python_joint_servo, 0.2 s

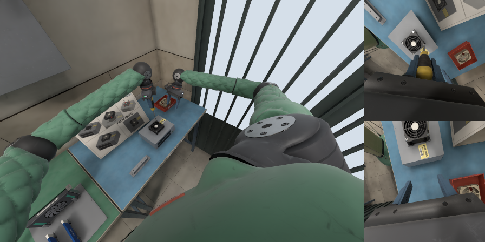R joints 38 64 -46 105 93 -82 -76, 680 -401 164, -11 41 -91, 96 28 1, 66. L joints 69 4 -76 93 69 -102 138, 676 -249 262, 0 -1 -100, 81 -59 1, 29. Torso joints 874. Base. Head -38 50. Camera 126 -56 768, 50 -39 -77, -62 -79 0
right.servo_j([0.662, 1.119, -0.809, 1.826, 1.620, -1.438, -1.327])
right.gripper.move(0.066)
left.servo_j([1.207, 0.067, -1.326, 1.625, 1.198, -1.782, 2.413])
left.gripper.move(0.029)
torso.move(0.874)
base.move(0.000, 0.000, 0.000)
head.move(-0.664, 0.872)

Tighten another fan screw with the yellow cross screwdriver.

left.servo_j([1.202, 0.069, -1.329, 1.624, 1.193, -1.777, 2.411])
left.gripper.move(0.000)
